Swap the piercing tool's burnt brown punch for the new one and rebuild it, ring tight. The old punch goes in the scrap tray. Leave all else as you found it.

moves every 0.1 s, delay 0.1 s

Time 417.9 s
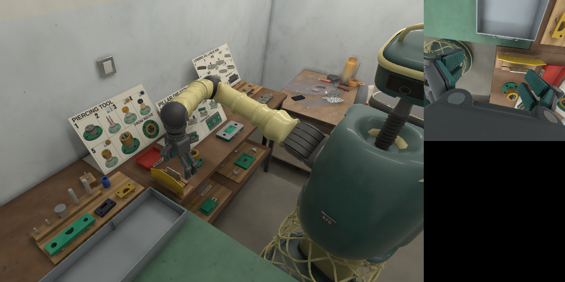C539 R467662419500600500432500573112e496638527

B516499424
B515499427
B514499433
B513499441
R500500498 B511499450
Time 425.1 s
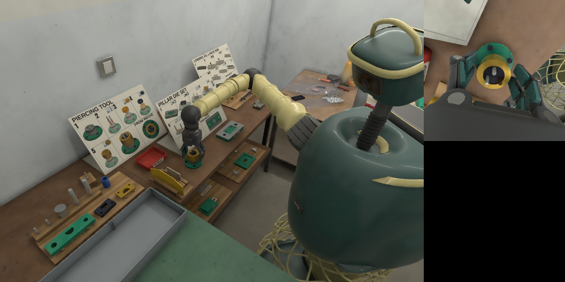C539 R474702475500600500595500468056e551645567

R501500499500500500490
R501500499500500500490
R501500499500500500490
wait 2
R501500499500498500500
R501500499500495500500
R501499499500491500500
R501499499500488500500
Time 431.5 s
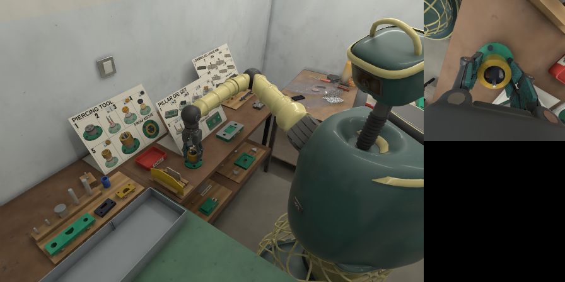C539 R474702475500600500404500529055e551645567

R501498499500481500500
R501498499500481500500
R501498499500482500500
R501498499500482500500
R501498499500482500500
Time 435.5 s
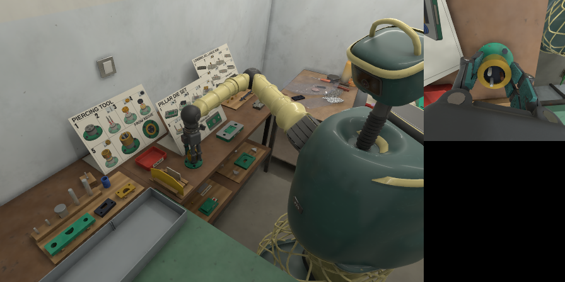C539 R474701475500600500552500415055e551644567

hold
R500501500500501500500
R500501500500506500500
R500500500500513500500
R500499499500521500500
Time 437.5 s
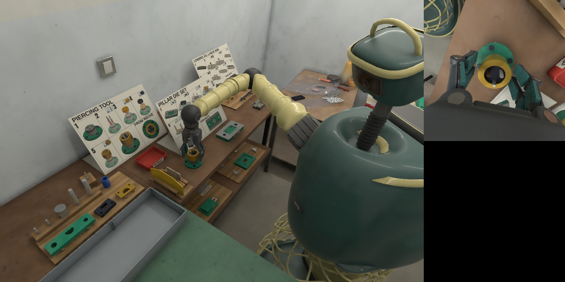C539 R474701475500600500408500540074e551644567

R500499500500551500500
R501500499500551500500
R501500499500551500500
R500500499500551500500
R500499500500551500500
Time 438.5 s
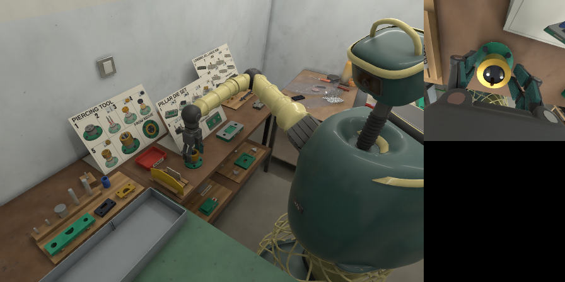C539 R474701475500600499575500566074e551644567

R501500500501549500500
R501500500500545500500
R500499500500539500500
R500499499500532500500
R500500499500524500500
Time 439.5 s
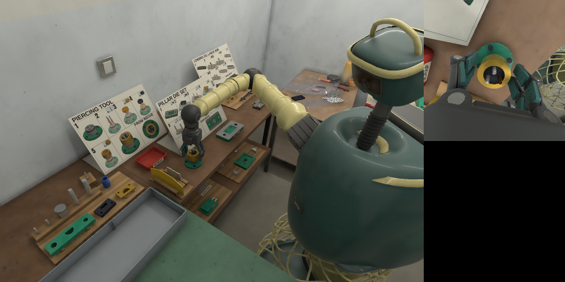C539 R474701475500600500595500468074e552645567

R501500499500500500460
R500500499500500500460
R500500500500500500460
R501500499500500500490
R501500499500500499490
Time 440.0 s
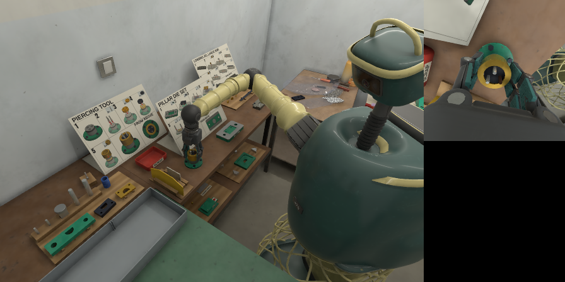C539 R474701475500600500595500468054e552645567

R501500499500500499490
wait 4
R501500499500497500500
R501500499500495500500
R501500499500492500500
R501500499500490500500
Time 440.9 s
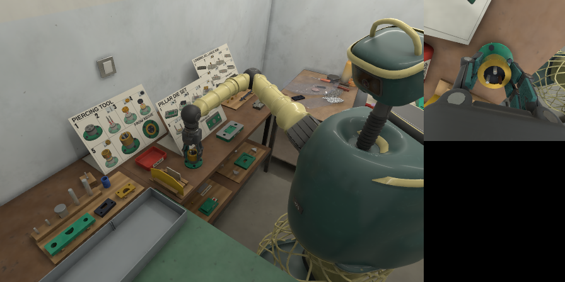C539 R474701475500600500597500474054e551645567

R501500499500487500500
R501499499500485500500
R501499499500483500500
R501499499500482500500
R501499499500481500500
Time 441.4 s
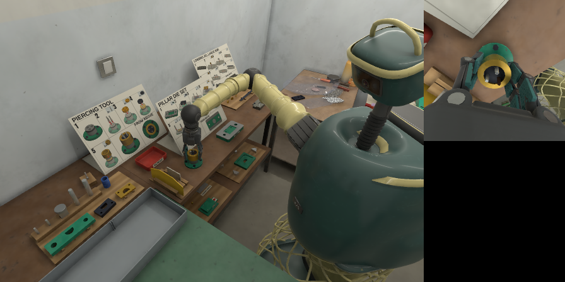C539 R474701475500600500600500502054e551644567

R501499499500481500500
R501499499500481500500
R501499499500482500500
R501499499500482500500
R501499499500481500500
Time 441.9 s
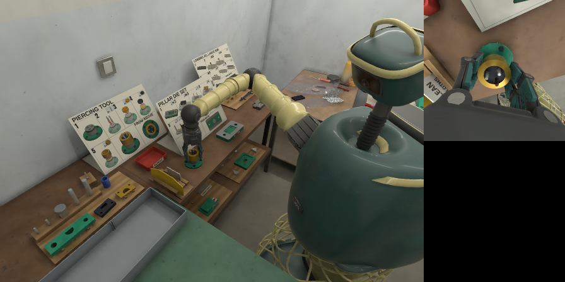C539 R474701475500600500594500535054e551644567

R501499499500481500500
R501499499500481500500
R501499499500481500500
R501499499500482500500
R501498499500482500500
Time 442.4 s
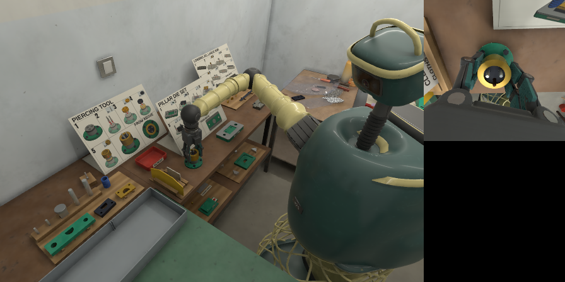C539 R474701475500600500576500564054e551644567

R501498499500481500500
R501498499500481500500
R501498499500481500500
R501498499500482500500
R501498499500482500500
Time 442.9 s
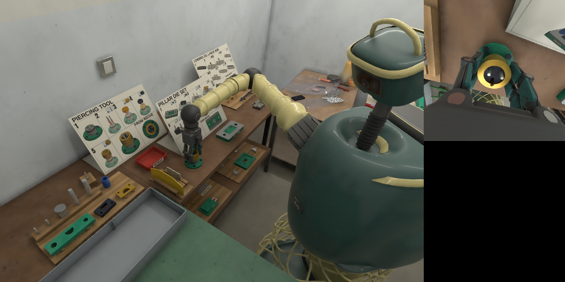C539 R474701475500600500551500586054e551644567

R501498499500481500500
R501498499500481500500
R501498499500481500500
R501498499500481500500
R501498499500482500500
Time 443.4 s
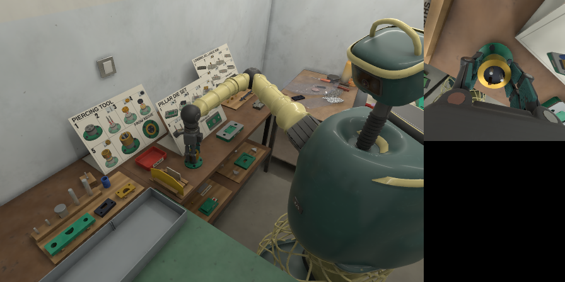C539 R474701475500600500522500598054e551644567

R501497499500482500500
R501497499500481500500
R501497499500481500500
R501497499500482500500
R501497499500482500500
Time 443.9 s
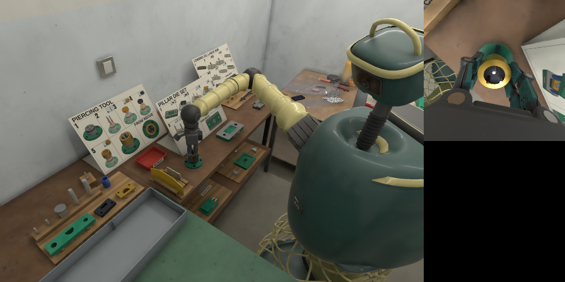C539 R474701475500600500488500599054e551644567

R501497499500481500500
R501497499500481500500
R501497499500481500500
R501497499500482500500
R501497499500482500500
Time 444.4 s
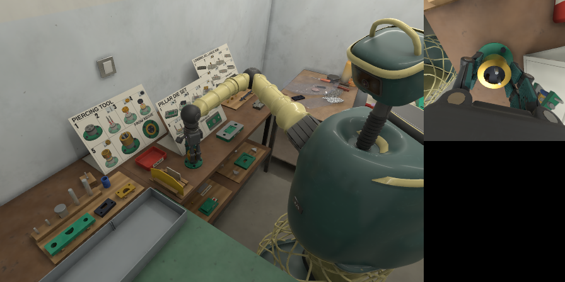C539 R474701475500600500456500590054e551644567

R501497499500481500500
R501497500500482500500
R501497500500484500500
R501497500500486500500
R501497499500488500500
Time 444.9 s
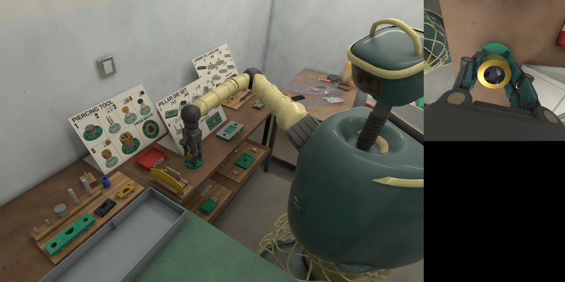C539 R474701475500600500429500570054e551644567

R501497499500491500500
R501497500500494500500
R501497500500496500500
hold
hold
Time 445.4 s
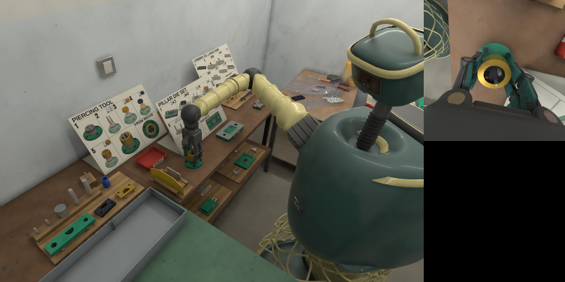C539 R474701475500600500422500562054e551644567

R501497499500498500500
R501497499500495500500
R501496499500492500500
R502496499500490500500
R501496499500487500500
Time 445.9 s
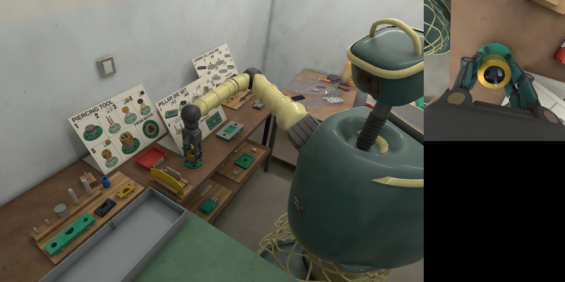C539 R474701475500600500417500556054e551644567

R501496499500485500500
R501496499500483500500
R501496499500482500500
R501496499500482500500
R501496499500482500500
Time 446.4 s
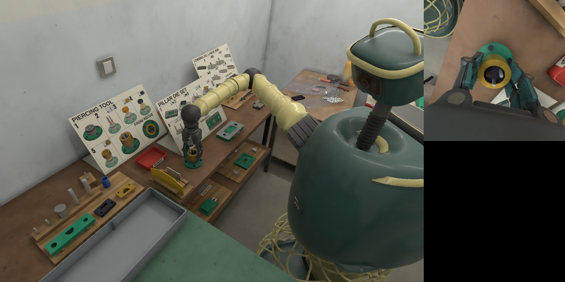C539 R474701475500600500404500529054e551644567

R501496499500482500500
R501496499500481500500
R501496499500481500500
R501496499500482500500
R501496499500482500500
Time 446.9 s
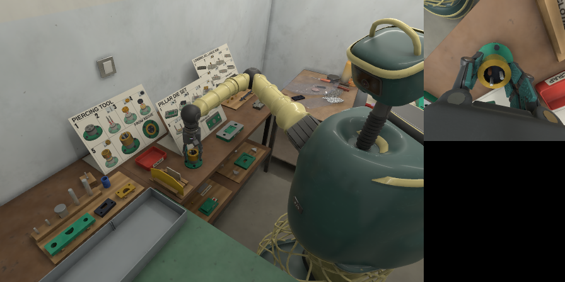C539 R474701475500600500400500495054e551644567

R501496499500482500500
R501496500500482500500
R501496500500482500500
R501496500500482500500
R501496500500482500500
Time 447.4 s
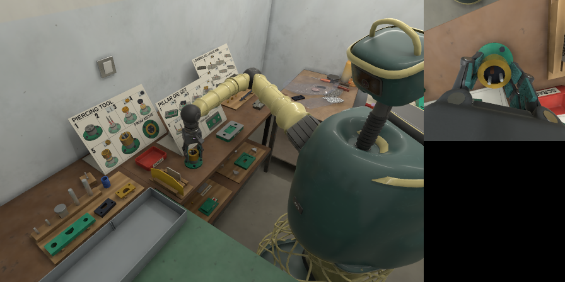C539 R474701475500600500408500462054e551644567

R501496500500482500500
R501496500500482500500
R501496500500482500500
R501496500500482500500
R501496499500482500500
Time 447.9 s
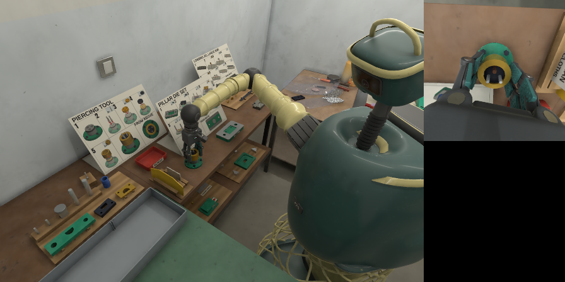C539 R474701475500600500428500431054e551644567

R501496499500482500500
R501496499500482500500
R501496499500482500500
R501496499500482500500
R501496499500482500500
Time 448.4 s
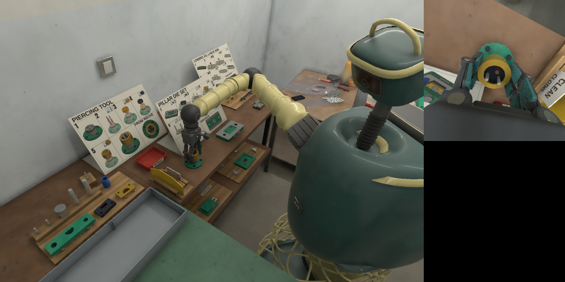C539 R474701475501600500455500411054e551644567

R501495499500482501500
R501495499500482501500
R501495499500482500500
R501495499500482500500
R501495499500482500500
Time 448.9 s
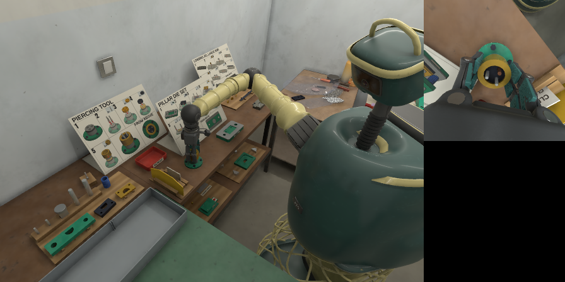C539 R474701475500600500488500401054e551644567

R501495499500482500500
R501496499500482500500
R501496499500482500500
R501496499500482500500
R501495499500482500500
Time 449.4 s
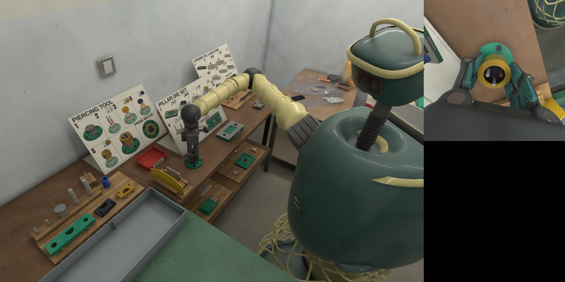C539 R474701475500600500522500402054e551644567

R501495499500483500500
R501495499500485500500
R501495499500487500500
R501495499500489500500
R501495499500491500500
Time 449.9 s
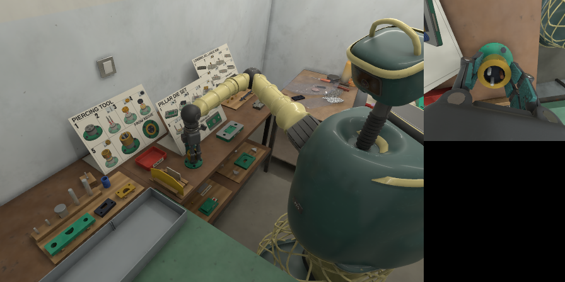C539 R474701475500600500545500411054e551644567

R501495499500494500500
R501495499500497500500
hold
hold
R501498499
R501500499500500500520
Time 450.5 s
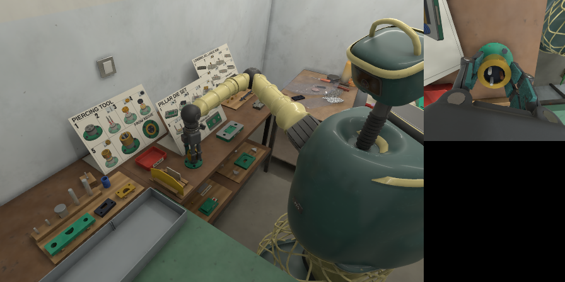C539 R474701475500600500552500415054e551644567

hold
hold
R500501500
R500501500500501500500
R500500500500506500500
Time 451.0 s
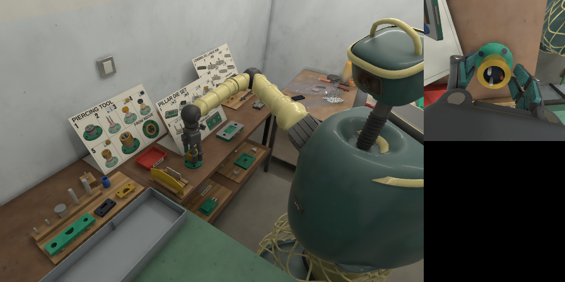C539 R474701475500600500552500414074e551644567

R501499499500513500500
R501499499500521500500
R500500499500528500500
R500500500500536500500
R500499500500542500500
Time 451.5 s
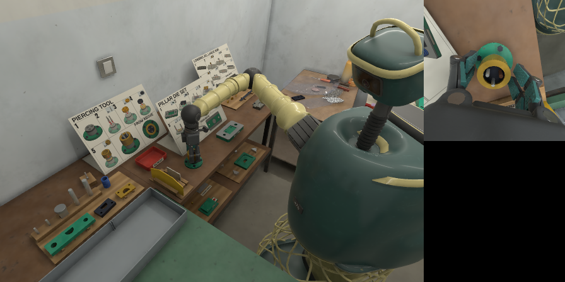C539 R474701475500600500510500400074e551644567

R501499499500547500500
R501499499500550500500
R500500499500551500500
R500500500500551500500
R500500500500551500500
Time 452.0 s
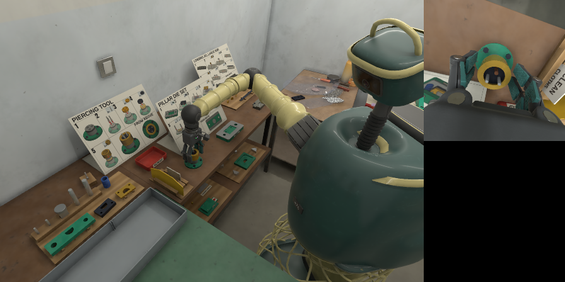C539 R474701475500600500426500432074e551644567

R500499499500551500500
R500499499500551500500
R500499499500551500500
R501500500500551500500
R501500500500551500500
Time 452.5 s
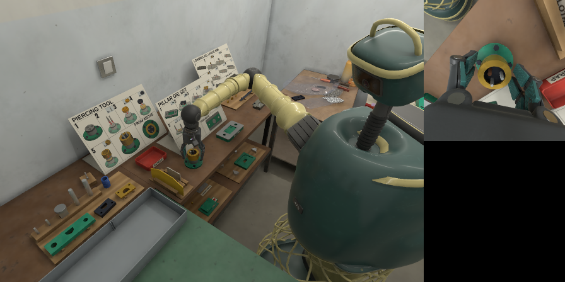C539 R474701475500600500401500512074e551644567

R500499499500551500500
R500499499500551500500
R500499499500551500500
R501500500500551500500
R500500500500551500500
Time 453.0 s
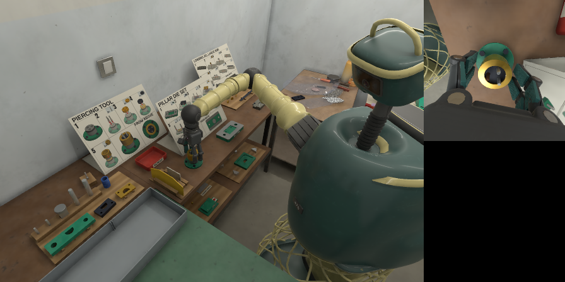C539 R474701475500600500462500593074e551644567

R500500499500550500500
R500499499500551500500
R500499500500551500500
R500499500500551500500
R500500500500551500500
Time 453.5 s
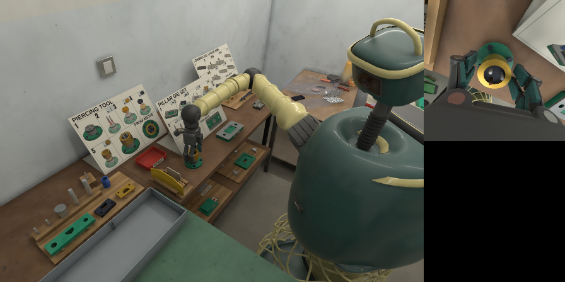C539 R474701475500600500554500584074e551644567

R501500499500551500500
R501500499500550500500
R500499499500548500500
R500499500500545499500
R500500500500539499500
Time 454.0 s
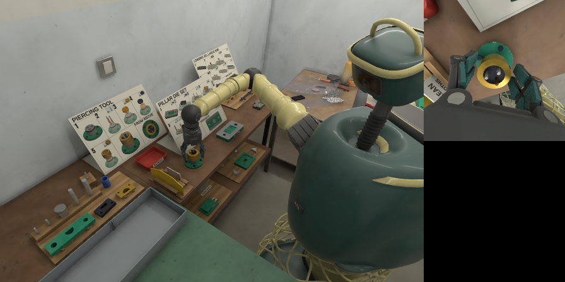C539 R474701475500600500600500509074e551644567

R500500499500533500500
R500499499500524500500
R501499499500517500500
R501499499500509500500
hold
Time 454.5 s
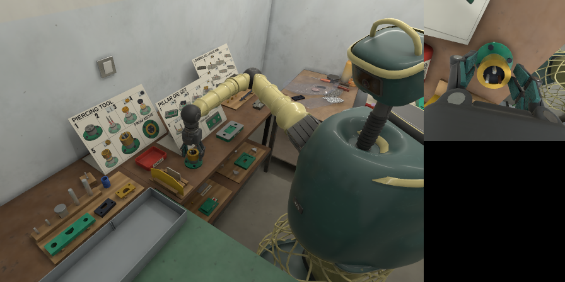C539 R474701475500600499595500468074e551644567

hold
R500500500500500500460
R500500500500500500460
R500500500500500500460
R500499499501500500460
R501500499501500500490
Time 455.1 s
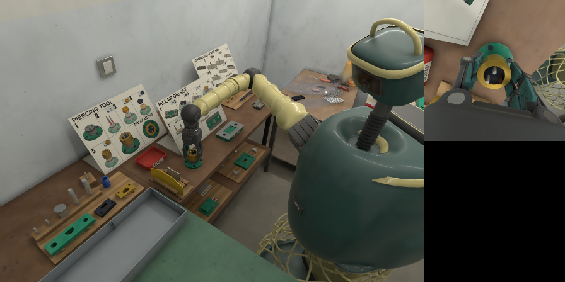C539 R474701475500600499595500468054e551644567

R501500499500500500490
R501500499500500500490
hold
hold
hold
hold
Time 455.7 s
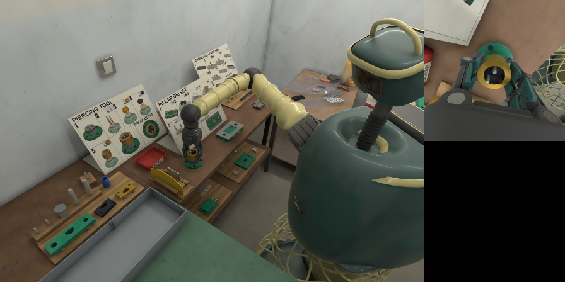C539 R474701475500600500595500468054e551644567

R501500499500497500500
R501500499500495500500
R501500499500492500500
R501499499500490500500
R501499499500487500500
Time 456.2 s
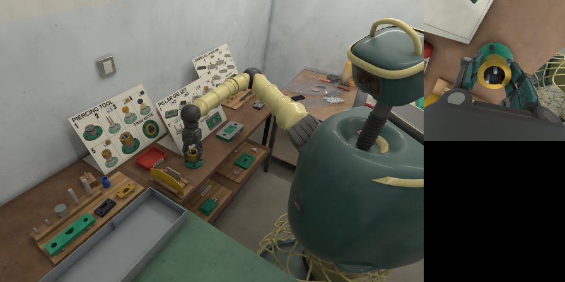C539 R474701475500600500598500478054e551644567

R501499499500485500500
R501499499500483500500
R501499499500482500500
R501499499500482500500
R501498499500481500500
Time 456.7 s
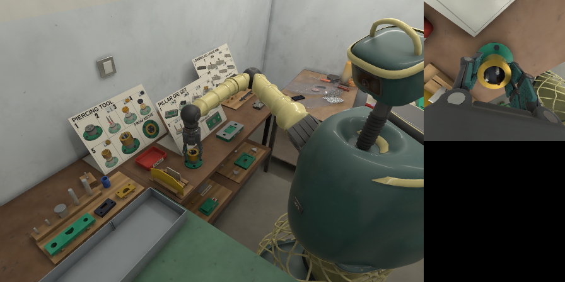C539 R474701475500600500600500508054e551644567

R501498499500481500500
R501498499500481500500
R501498499500481500500
R501498499500482500500
R501498499500482500500
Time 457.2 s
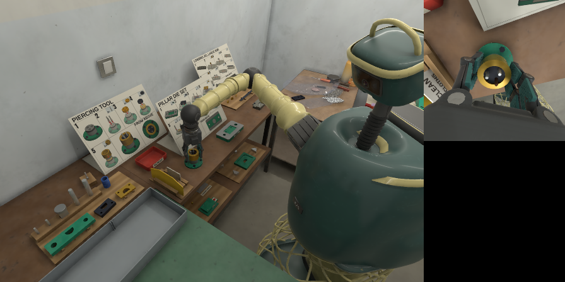C539 R474701475500600500592500539054e551644567

R501498499500481500500
R501498499500481500500
R501497499499482500500
R501497499499482500500
R501497499500481500500
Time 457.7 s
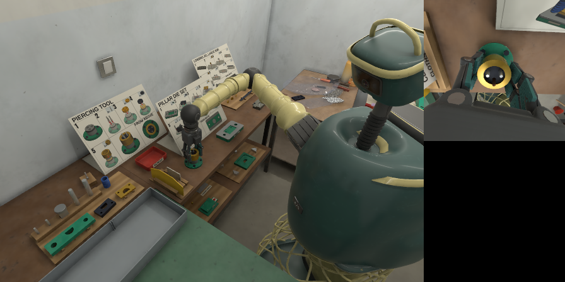C539 R474701475501600500572500569054e551644567

R501497499500481501500
R501497499500482501500
R501497499500481500500
R501497499500481500500
R501497499500482500500
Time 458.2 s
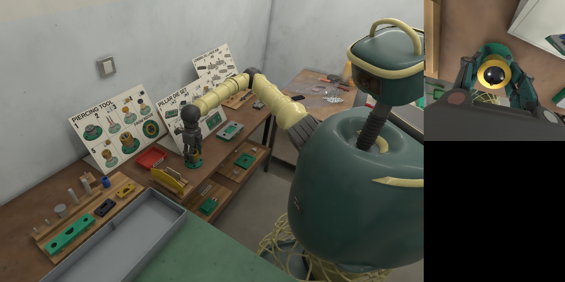C539 R474701475500600500547500588054e551644567

R501497499500482500500
R501497499500481500500
R501496499499481500500
R502496499499482500500
R502496499500482500500
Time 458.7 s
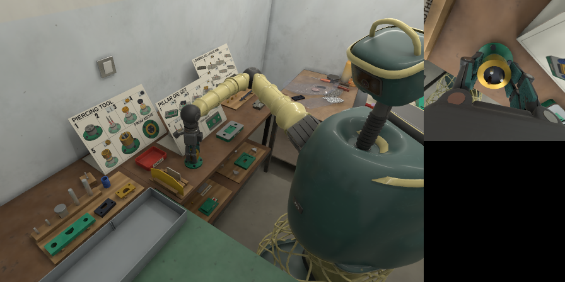C539 R474701475500600500512500599054e551644567

R502496499500481500500
R502496499499481500500
R502496499499482500500
R502496499500482500500
R502496499500481500500
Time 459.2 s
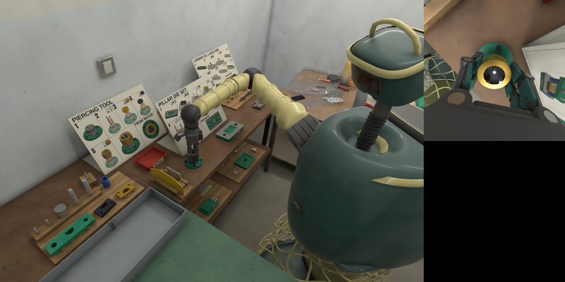C539 R474701475500600500478500598054e551644567

R501495499500481500500
R501495499500482500500
R501495499500482500500
R502495499500481499500
R502495499500481499500
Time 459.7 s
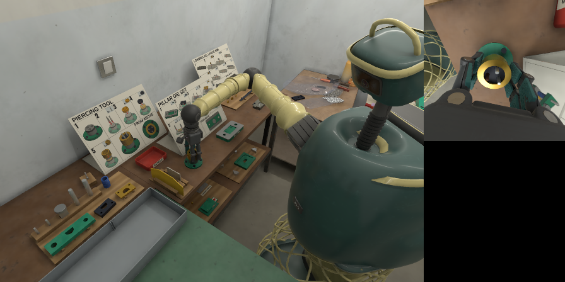C539 R474701475500600500450500587054e551644567

R502495499500483500500
R502495499499484500500
R502495499500486500500
R502495499500488499500
R501495499500491499500
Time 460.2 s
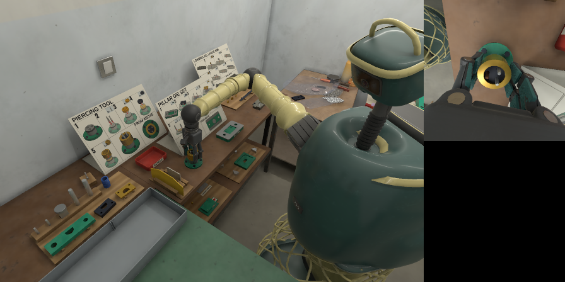C539 R474701475500600500427500568054e551644567

R501494499500494500500
R502494499500497500500
hold
hold
R501494499500495499500
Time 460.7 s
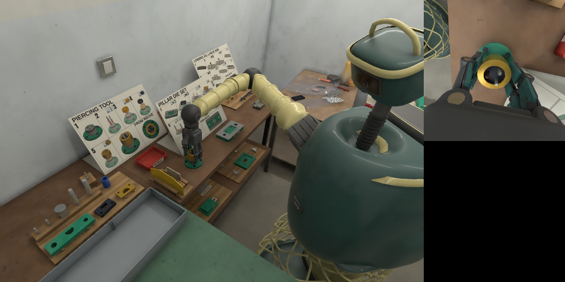C539 R474701475500600500422500563054e551644567

R501494499500489499500
R501494499500483500500
R501494499500477500500
R501494499500472500500
R501495499500468500500
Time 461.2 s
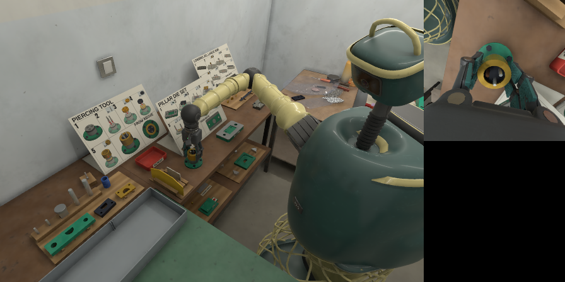C539 R474701475500600500405500532054e551644567

R501495499500467500500
R501495499500466500500
R501495499500466500500
R501495499500466500500
R501495499500466500500
